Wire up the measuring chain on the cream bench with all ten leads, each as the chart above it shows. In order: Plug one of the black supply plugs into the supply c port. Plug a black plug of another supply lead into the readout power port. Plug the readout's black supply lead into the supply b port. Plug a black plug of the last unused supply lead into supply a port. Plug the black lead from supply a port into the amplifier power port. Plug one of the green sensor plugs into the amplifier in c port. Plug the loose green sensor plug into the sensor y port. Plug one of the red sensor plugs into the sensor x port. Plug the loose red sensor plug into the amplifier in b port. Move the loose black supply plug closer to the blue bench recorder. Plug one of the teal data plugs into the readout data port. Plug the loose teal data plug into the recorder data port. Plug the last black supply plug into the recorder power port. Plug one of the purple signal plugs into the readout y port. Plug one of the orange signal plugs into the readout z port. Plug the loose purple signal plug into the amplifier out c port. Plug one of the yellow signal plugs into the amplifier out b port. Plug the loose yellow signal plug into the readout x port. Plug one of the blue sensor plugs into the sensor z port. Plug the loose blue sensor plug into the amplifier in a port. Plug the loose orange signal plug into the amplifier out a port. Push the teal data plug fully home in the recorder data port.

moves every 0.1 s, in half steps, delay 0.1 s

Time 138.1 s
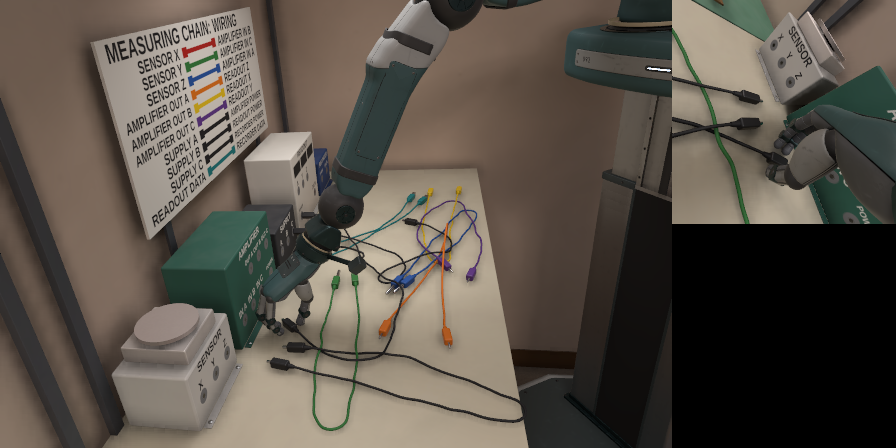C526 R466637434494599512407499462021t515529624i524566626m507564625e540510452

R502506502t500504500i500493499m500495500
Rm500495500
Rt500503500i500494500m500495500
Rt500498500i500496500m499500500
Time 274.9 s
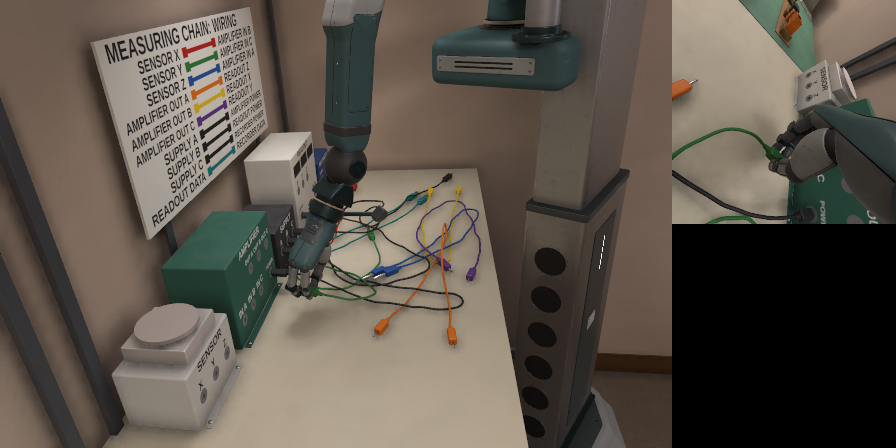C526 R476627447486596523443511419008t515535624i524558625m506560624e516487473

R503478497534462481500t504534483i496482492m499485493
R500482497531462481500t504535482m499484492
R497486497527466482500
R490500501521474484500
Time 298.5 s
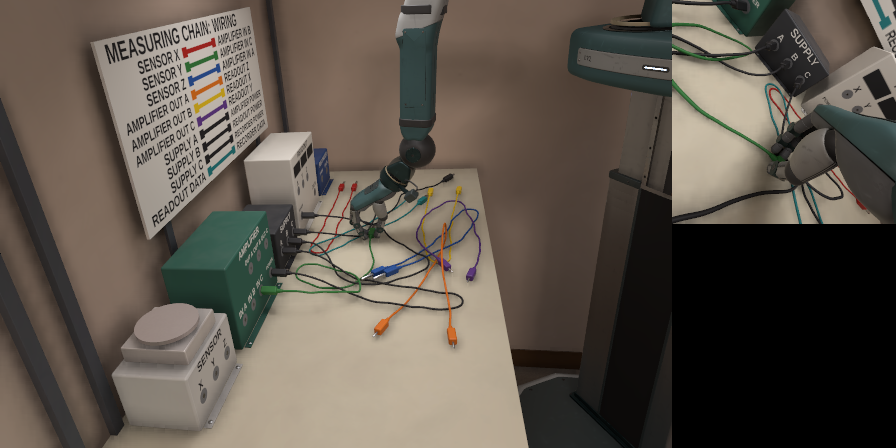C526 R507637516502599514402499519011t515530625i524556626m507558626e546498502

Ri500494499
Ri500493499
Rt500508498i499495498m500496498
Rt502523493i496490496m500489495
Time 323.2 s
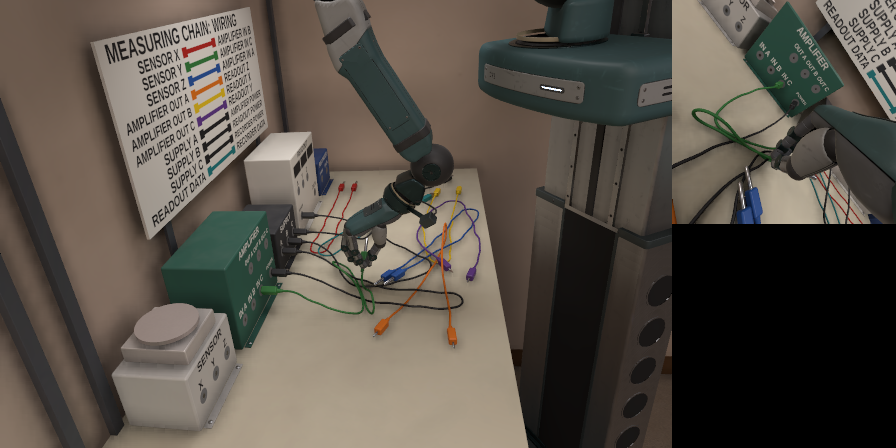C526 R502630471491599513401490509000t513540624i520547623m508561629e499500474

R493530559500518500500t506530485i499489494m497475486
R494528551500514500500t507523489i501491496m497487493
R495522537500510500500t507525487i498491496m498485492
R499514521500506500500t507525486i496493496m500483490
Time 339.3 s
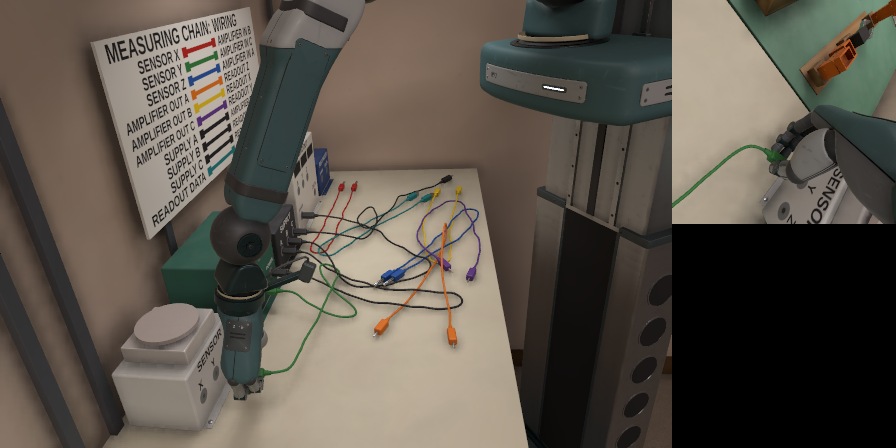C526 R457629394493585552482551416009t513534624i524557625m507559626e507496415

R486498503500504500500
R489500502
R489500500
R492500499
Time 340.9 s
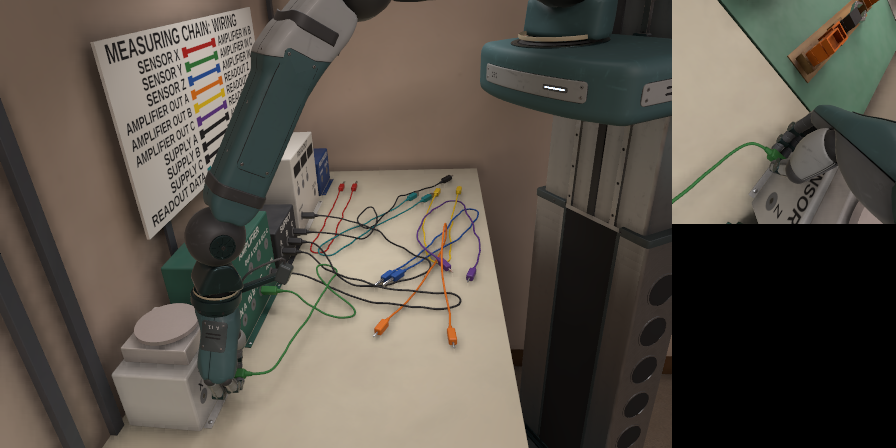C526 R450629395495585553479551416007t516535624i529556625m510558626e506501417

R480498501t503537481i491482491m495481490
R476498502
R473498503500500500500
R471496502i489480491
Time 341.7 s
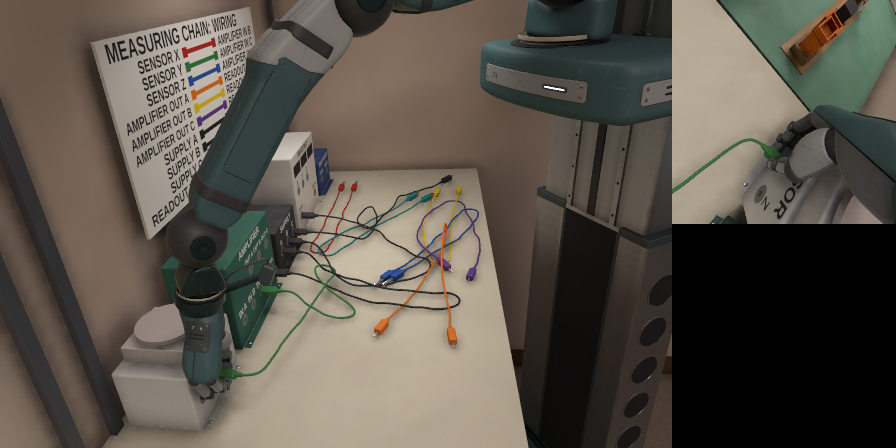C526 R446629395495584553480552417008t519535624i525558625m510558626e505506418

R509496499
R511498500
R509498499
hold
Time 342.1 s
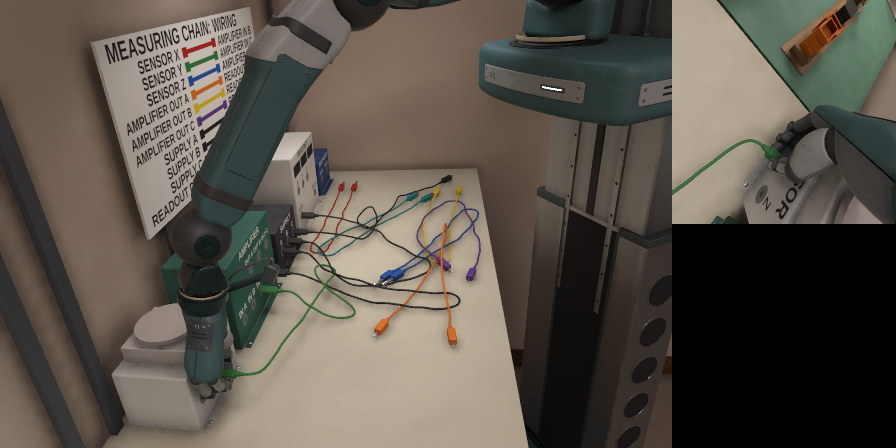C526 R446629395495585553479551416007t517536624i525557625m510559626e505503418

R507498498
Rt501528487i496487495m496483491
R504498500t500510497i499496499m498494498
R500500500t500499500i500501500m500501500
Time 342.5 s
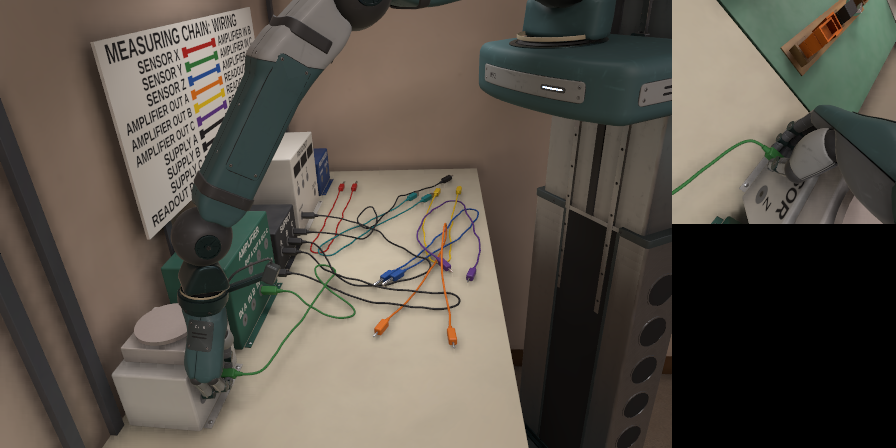C526 R446629395495585553479551416008t517535624i525558625m510559626e505504418

R499498502t500497500i501503500m500503500
Rt500496499i501505499m501505499
R500500500t499493500i500509500m499508499
Rt499495500i499507500m497506499
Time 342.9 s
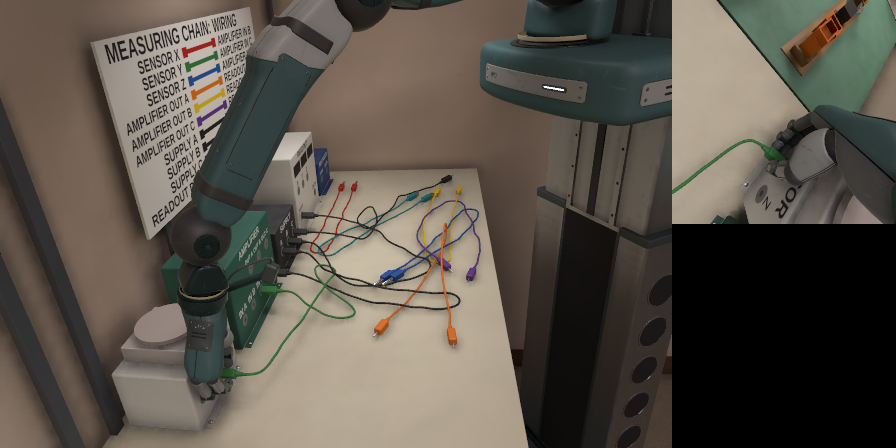C526 R446629395495585553479551417019t517530624i526564625m510565626e505504418

Rt499498500i498502500m497502499
Rt499500500i499499500m498499500
R501498498
R507486492m498498500
R518474486499496502500t499498500i500502500m498501500
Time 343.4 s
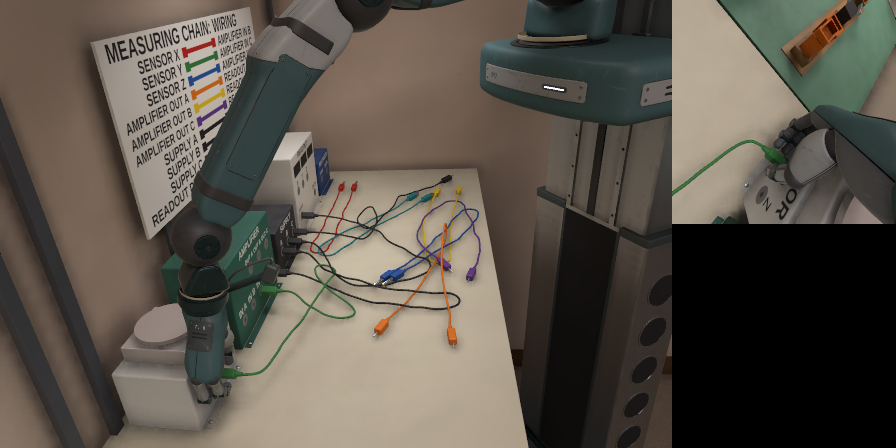C526 R446628395495585553479551417024t516528624i524566625m507567626e505503417

R538460480499494502500m499502500
R553452479497496501500t500498500
R566456491493506506500m501501500
R573470504488518510500
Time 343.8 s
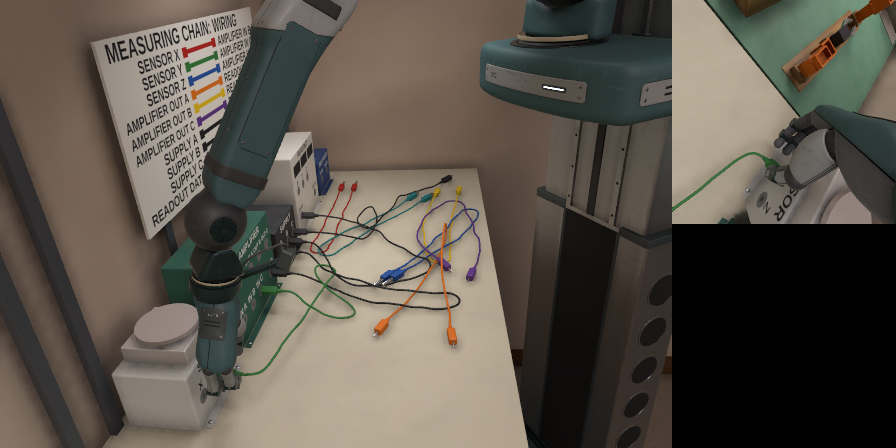C526 R455619391492585551480549415027t515526624i524568625m506568626e509487414

R571488523482532514500
R562504534474542518500
R546514541471548519500
R532516544470548517500
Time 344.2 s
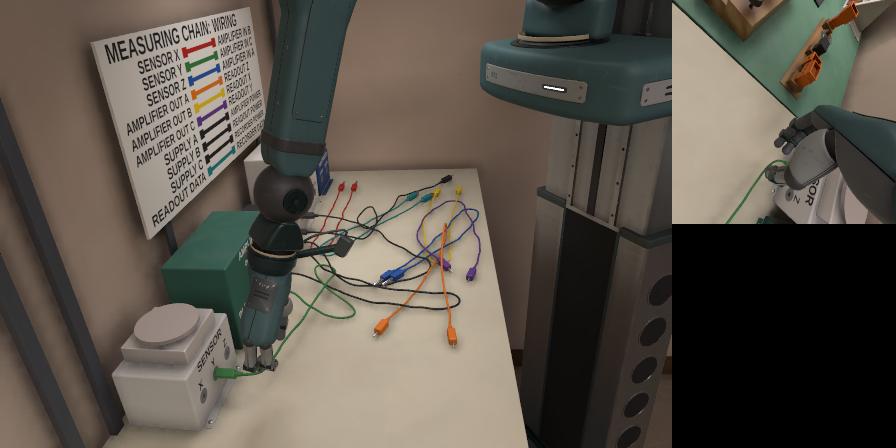C526 R470618396492592539453531417028t515525624i524568625m507568626e511477416

R520518548470546517500
R508518546471544515500
R503514537474536512500
R501510530481526510500
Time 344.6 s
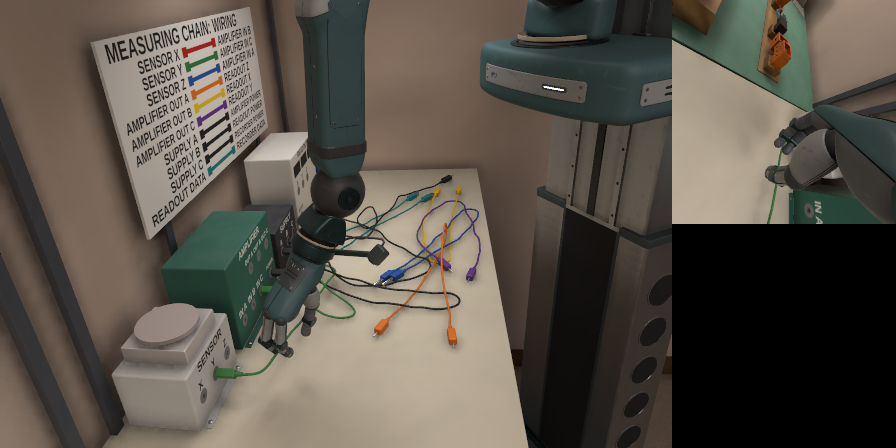C526 R473622405492598520425507435028t515525624i524568625m507568626e507481421

R500506517489514507500
hold
hold
hold
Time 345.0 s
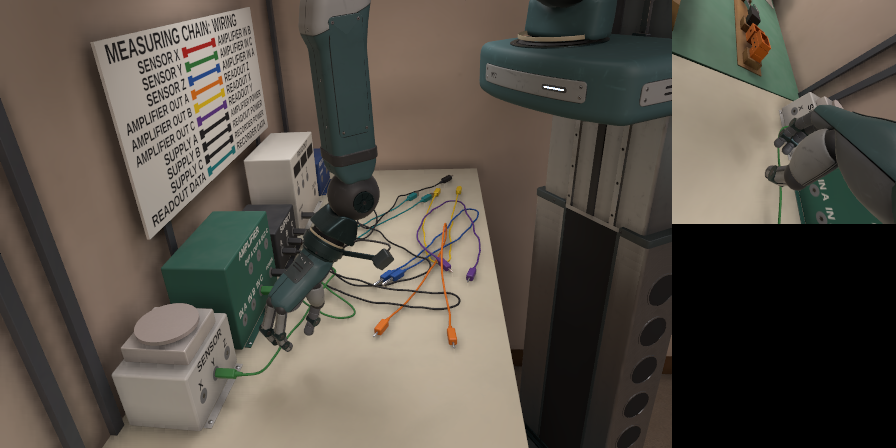C526 R474623407490599514419500442028t515525624i524568625m507568626e506483422

B496500500
B485500500
B469500500
B456500499
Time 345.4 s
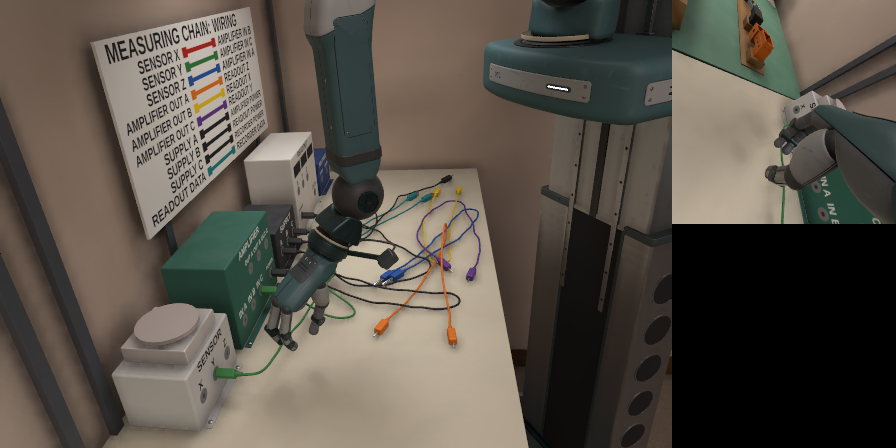C526 R479623409490599514419500441028t515525624i524568625m507568626e512483425

B448500499
B447500499
B451500499
B461500499
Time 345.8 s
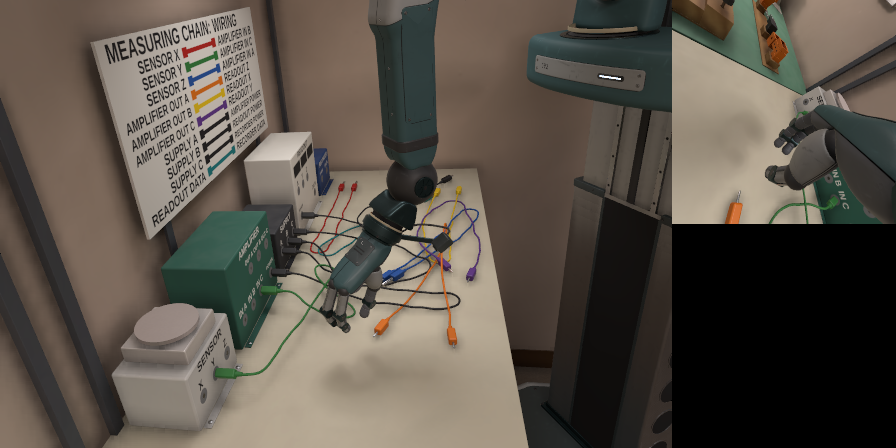C526 R501623418490598514419500442028t515525624i524568625m507568626e533483433

B475500500
hold
hold
hold
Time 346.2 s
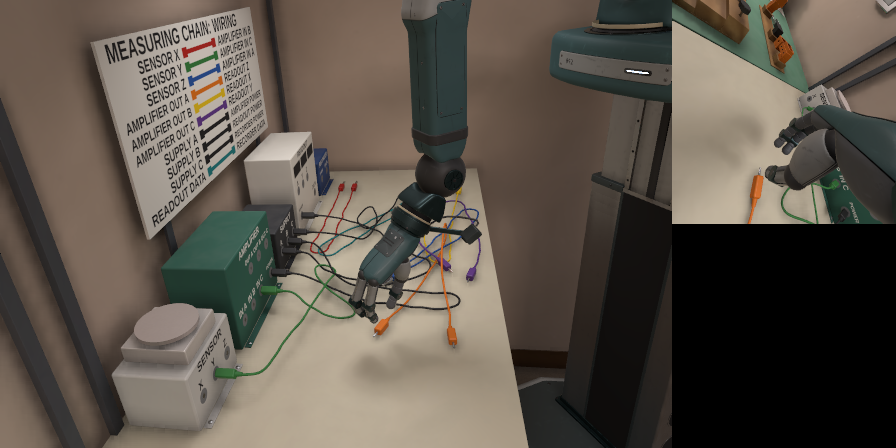C526 R506623420490598514419500442028t515525624i524568625m507568626e539483435

hold
hold
hold
hold
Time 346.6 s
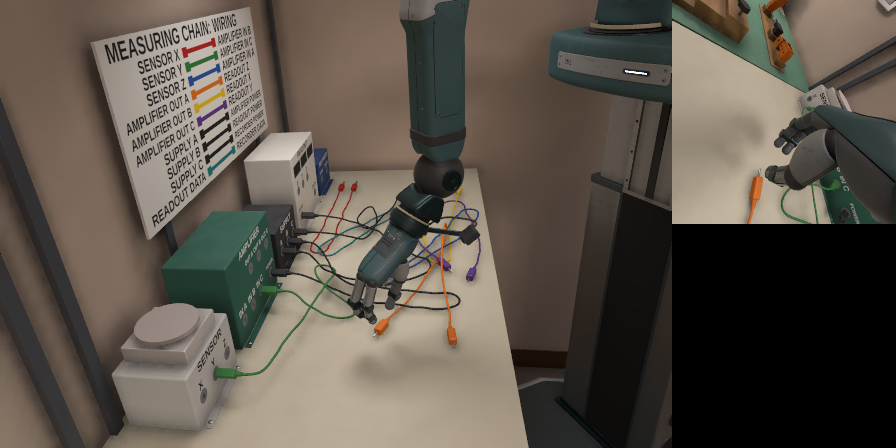C526 R506623420490598514419500442028t515525624i524568625m507568626e539483435

R499498530500506500500
R500494562500514500500
R498490591500522500500
R494490611500528500500
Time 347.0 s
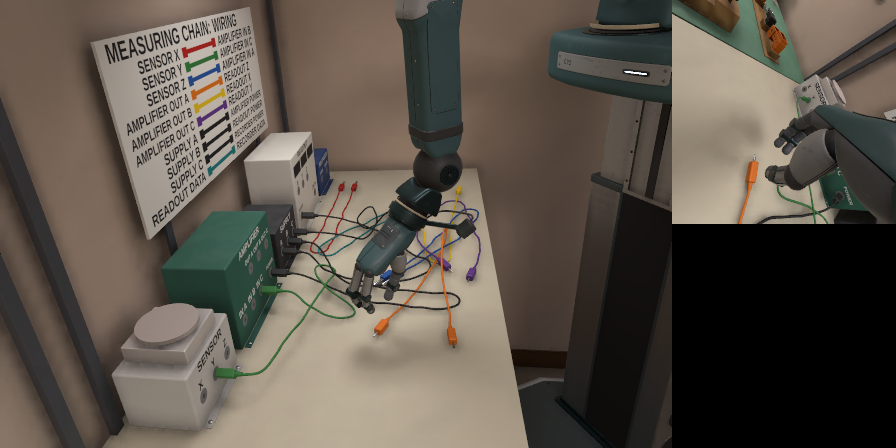C526 R506622432491599515413500450028t515525624i524568625m507568626e537481443

R493488626500530500500
R495488633502532501500
R496490635500534500500
R495490637500534500500
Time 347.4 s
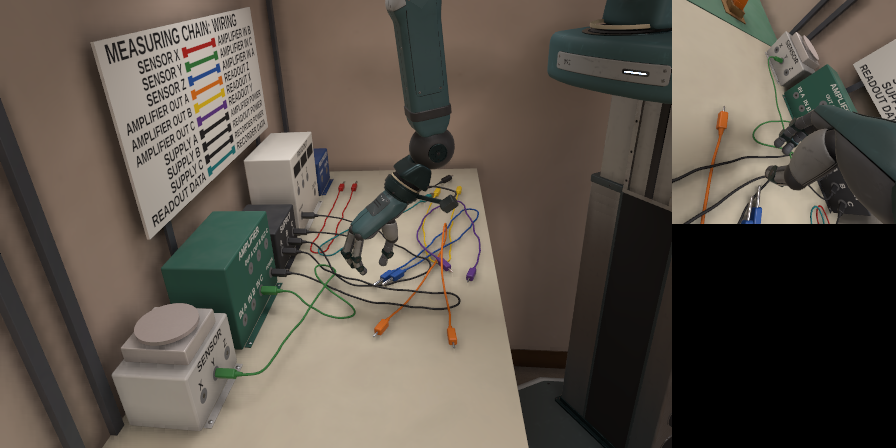C526 R505619459495599516404500472028t515525624i524568625m507568626e534479462

R495492639502534501500
R495494639502534501500
R495498639502534501500
R496500640501532498500
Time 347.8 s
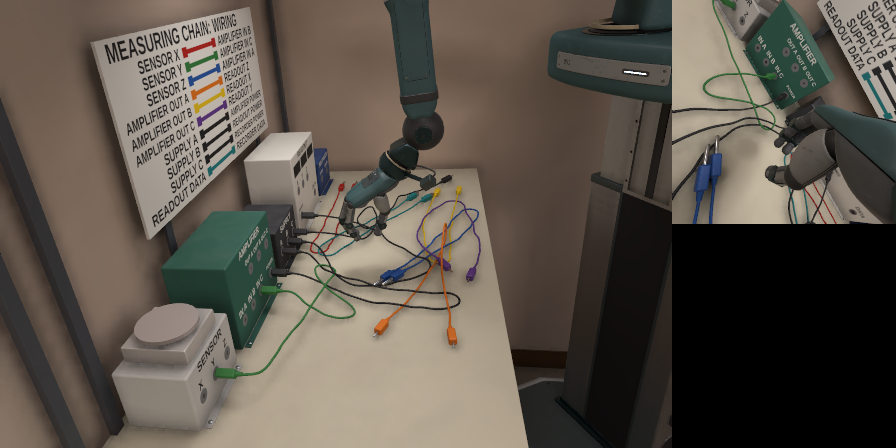C526 R504618488499599517400499498028t515525624i524568625m507568626e535478483

R496500640501532498500
R496498640502530501500
R499500639502528501500
R497500638502528501500
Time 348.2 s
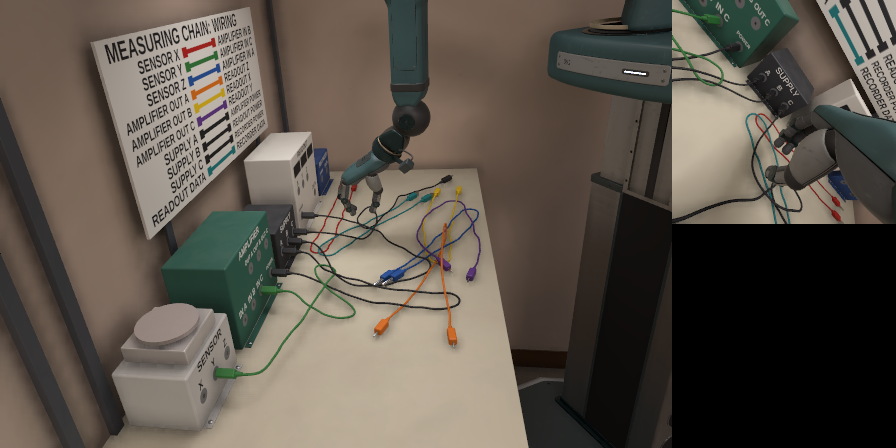C526 R504618517503599517402500521028t515525624i524568625m507568626e541478501

R497500638500526500500
R498502636501524498500
R499506632502522501500
R498508630502520501500
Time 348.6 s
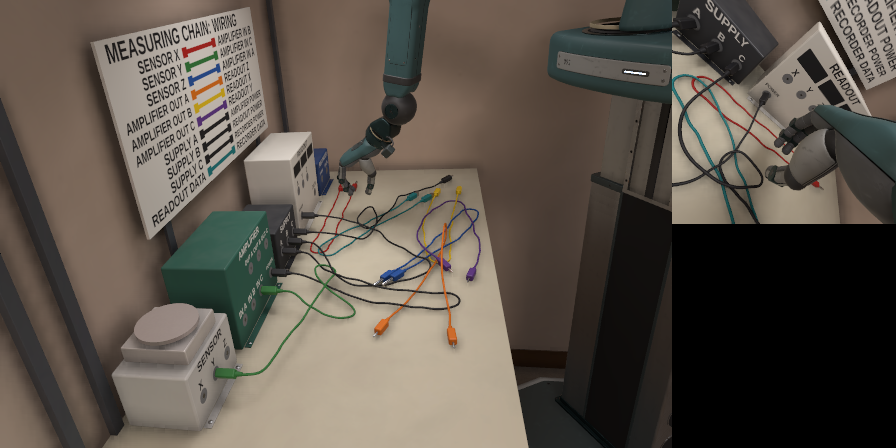C526 R503619545507599516408500539028t515525624i524568625m507568626e548482515

R499510628500520500500
R500512626500518500500
R498512623502516501500
R498514619502514501500
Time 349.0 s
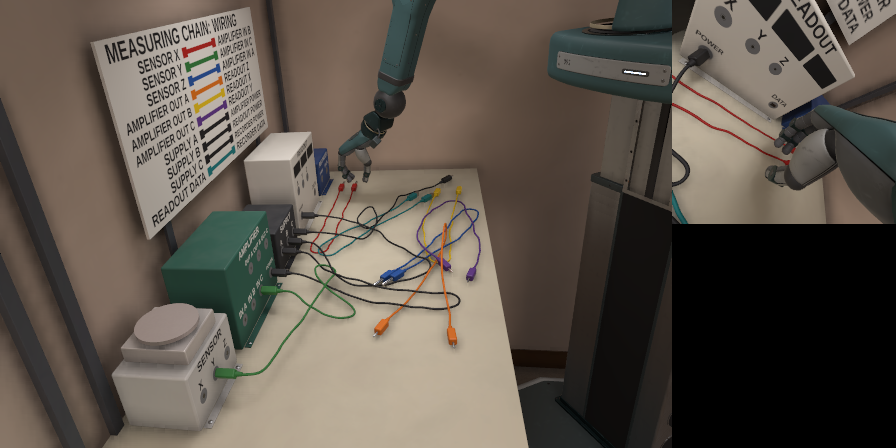C526 R502622573509599514414500551028t515525624i524568625m507568626e554491525

R498522602502512501500
R499528581502508501500
R500530551502506501500
R500530528
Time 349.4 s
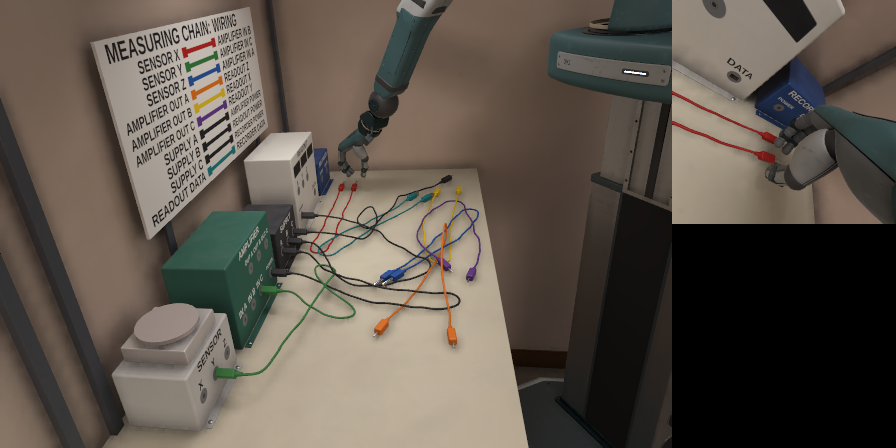C526 R502627591510599514418501557028t515525624i524568625m507568626e558504530

R498518510
R499506502
hold
hold
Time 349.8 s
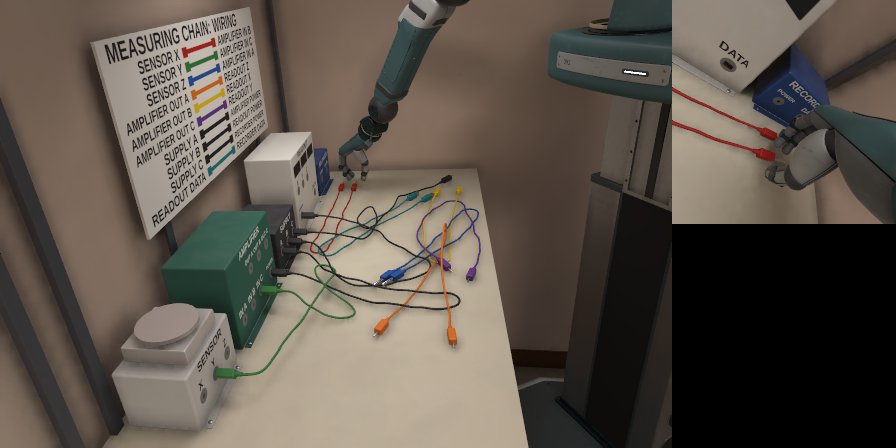C526 R502630592510598514418500558028t515525624i524568625m507568626e558508531

R491508501
R485516501
R485524501500498500500
R487530500
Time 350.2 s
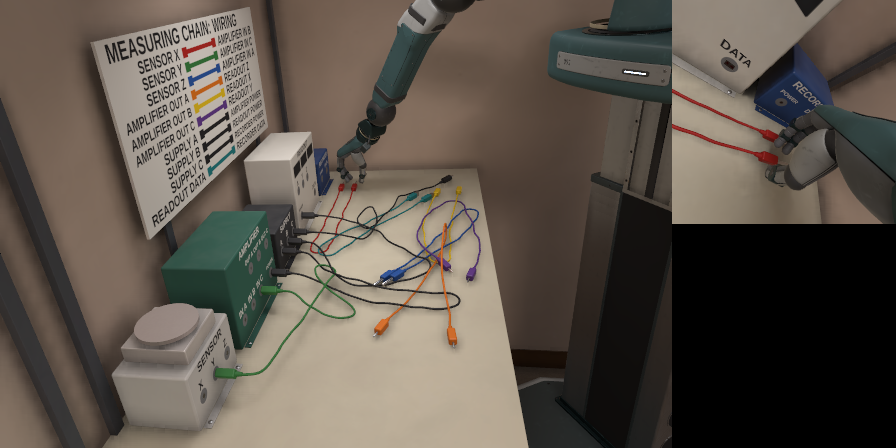C526 R499633592510598514418500557028t515525624i524568625m507568626e558513530

R494528500
R498522499
R500512500
hold
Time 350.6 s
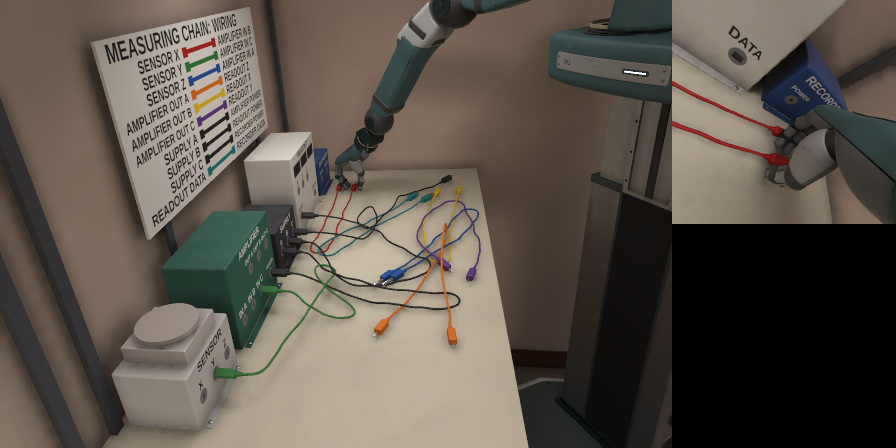C526 R498637592509599514418500557028t515525624i524567625m507568626e558518529

Rt500506500i500495500m500493499
Rt500512500i500490500m500488499
Rt500504500i500496501m500497500
Rt501510497i499496499m499496498
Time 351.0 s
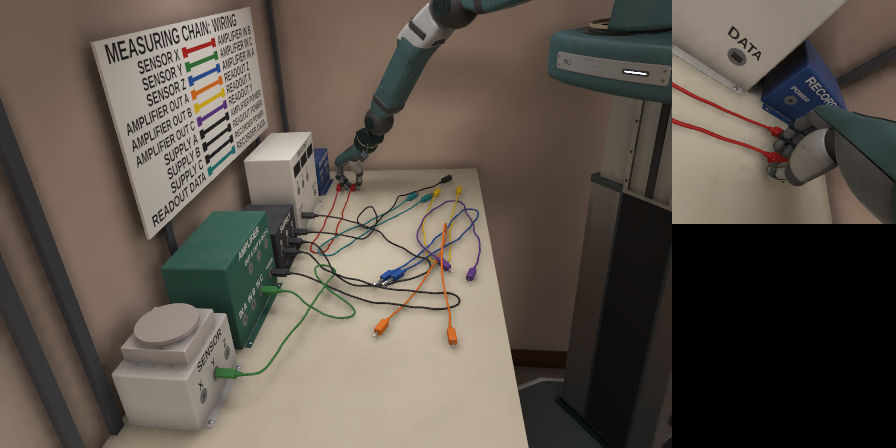C526 R498637592509599515418499557013t515533625i524561625m507561625e558518529

Rt502522491i498491496m499491495
Rt504535482i497481492m499481491
Rt503532484
Rt503531485
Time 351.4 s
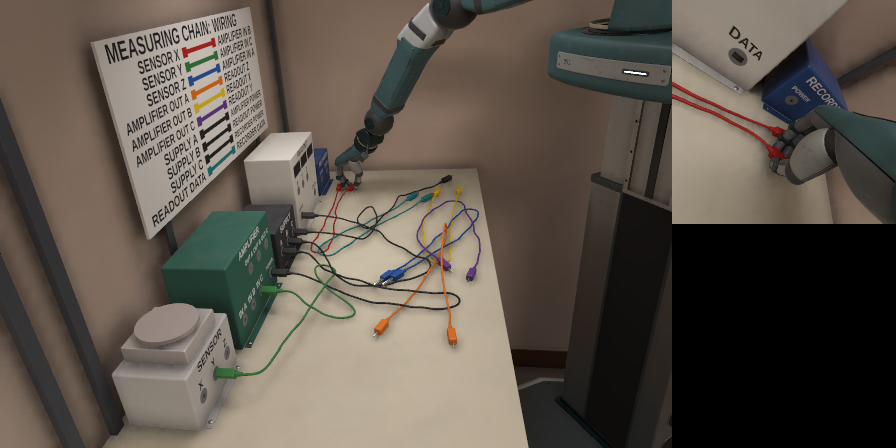C526 R498637592509599515418499557008t516537623i524560624m508560624e558518529

hold
Rt503532484i497484494
hold
R503500499
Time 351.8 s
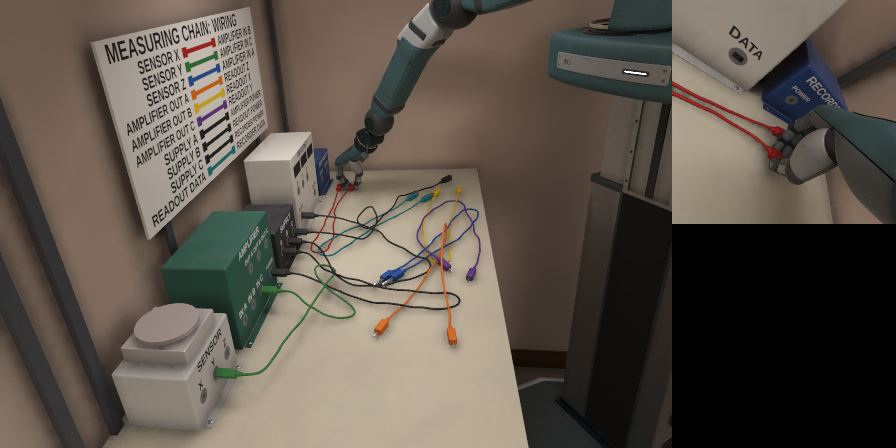C526 R498637592509598515418499557008t516536623i524559625m509559624e558518529

R504486501
R507468503t503530485i497486494m497485492
R522456508500504500500t502523490i498490496m497488495
R540454517500508500500t502522491
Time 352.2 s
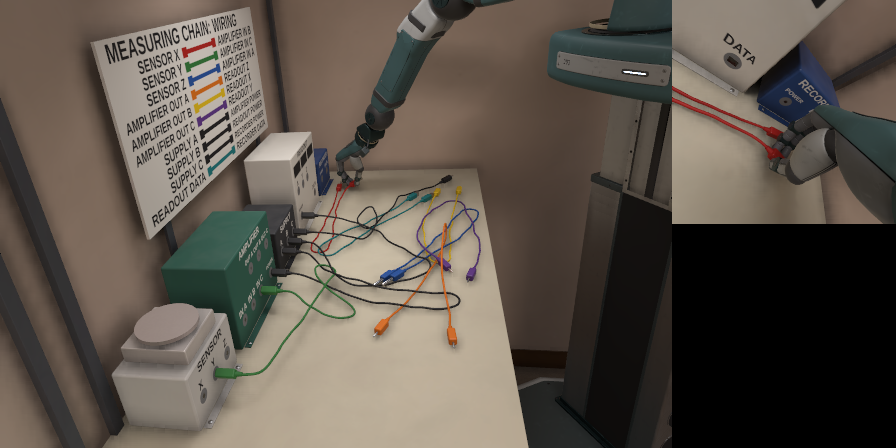C526 R501632593510598514418499558008t516536623i523559625m508559624e559511531

R565464527500512500500t502524489i498488495m498487494
R583474535500514500500t503527488i498486495m499485493
R595480538498516499500t502522491i498489496m499488494
R601484538498518499500
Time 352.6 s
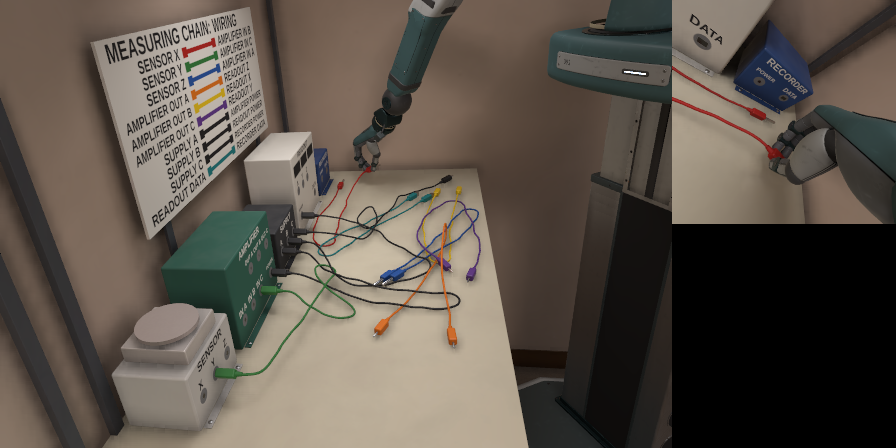C526 R517625600511599513425499566008t516536623i524559625m507559625e565500536

R603480532500518500500
R602472524500516500500t502526488i498487495m499487493
R599462510500516500500t502524489i499488495m499488494
R596454494498514499500t502527487i498486494m499486493
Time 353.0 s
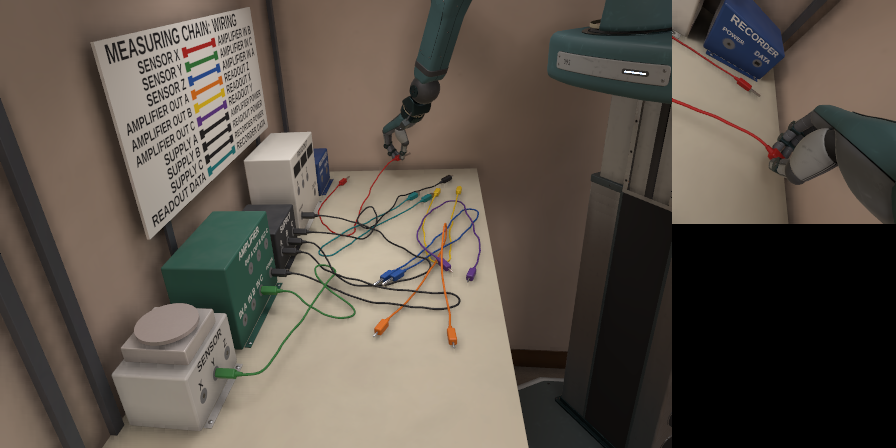C526 R539619604512599512434499575008t516536623i524559625m507559624e575490541

R596446485499514497500t503531485i498485494m498484492
R596442478499514497500t503532484i497484494
R595440476500514500500
R593442475500514500500
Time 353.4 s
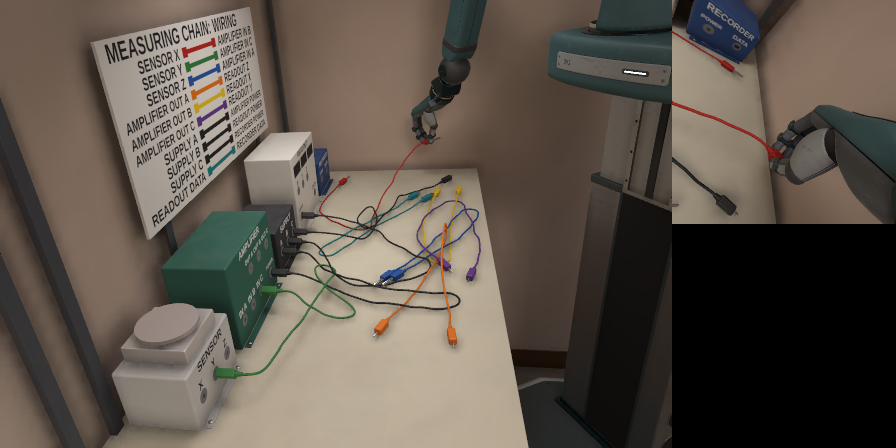C526 R559607600513599511443499582008t516536623i523559625m504559624e585473541

R590444476498514499500
R585448479498514499500
R573456483498512499500
R555466489498510499500
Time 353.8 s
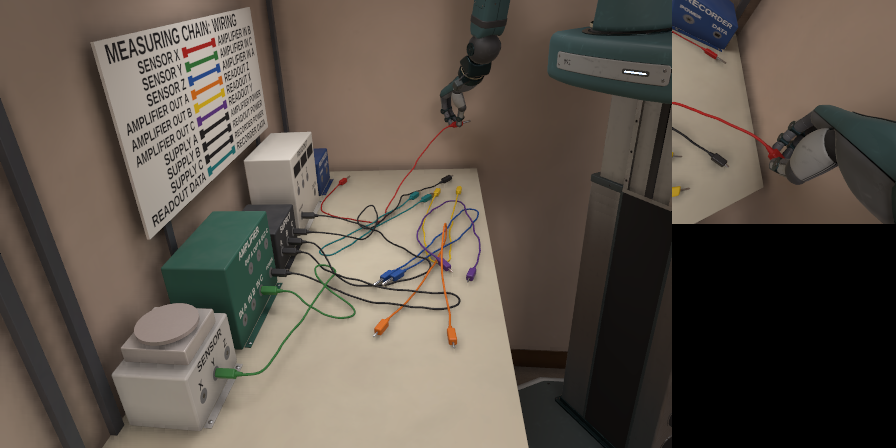C526 R577595594515599509452499587008t516536623i523559625m504559624e595460538

R530482494
Rt502529486i498485494m501486493
R504500501t501523490i498489495m501489495
Rt501522491m501489495
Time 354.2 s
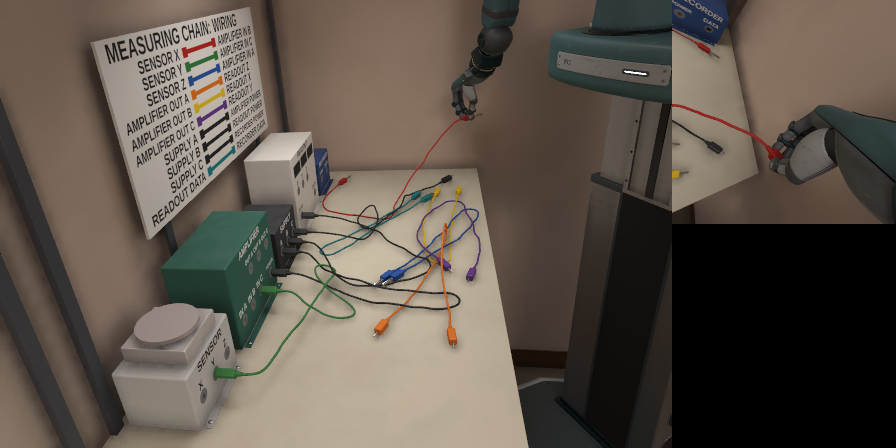C526 R580593594515599508454500589008t515536623i523559625m505559624e597458537

R502500501500500500500i498489496
R500500500
R497492503
R488470508500498500500
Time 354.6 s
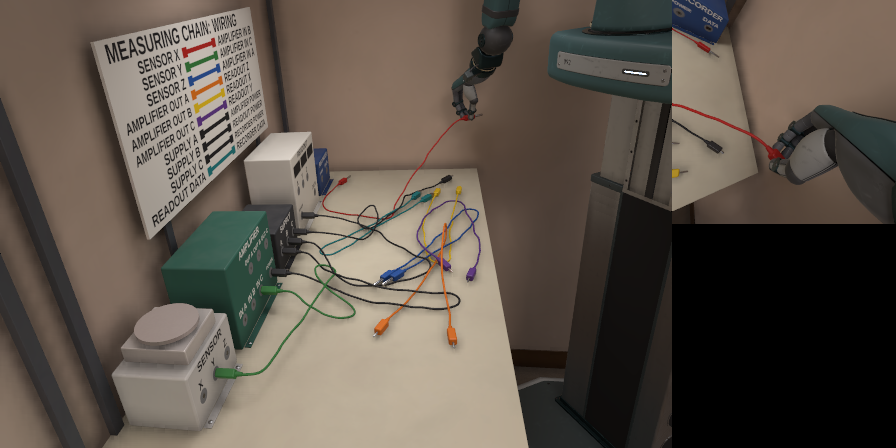C526 R580593594515599508454500589008t515536623i523559625m506559624e597457536

R479446516500496500500
R471424521500496500500
R465410525500494500500
R462404526500494500500
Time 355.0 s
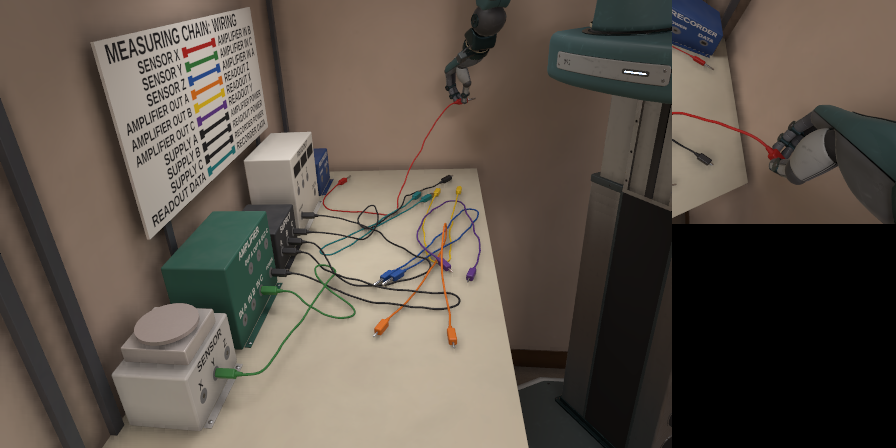C526 R575577598515598509451500587008t515536623i523559625m506559624e597448529

R461408517500494500500
R460422498500492500500
R457442471500490500500
R456466441500488500500
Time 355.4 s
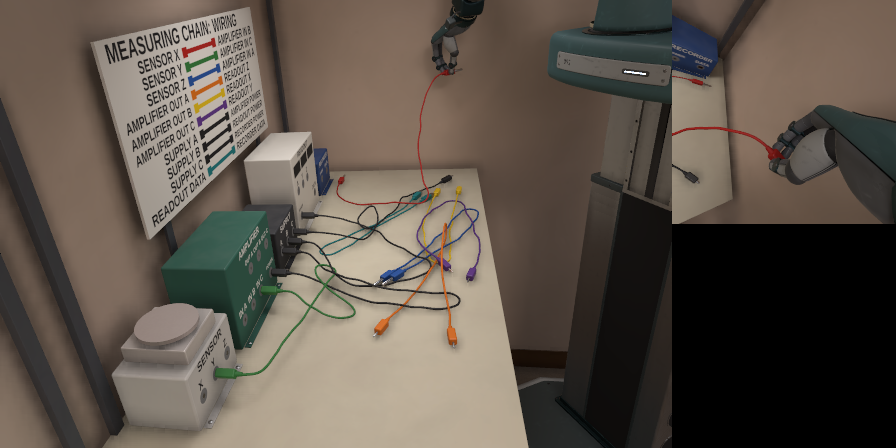C526 R566560598514598510445499584008t515536623i523559625m506559624e596439519

R456482417500486500500t501524489m499488494
R458494403498484499500
R455498398498482499500t501527487i498487494m499486493
R456500400500482500500t502530485i498485493m500484492
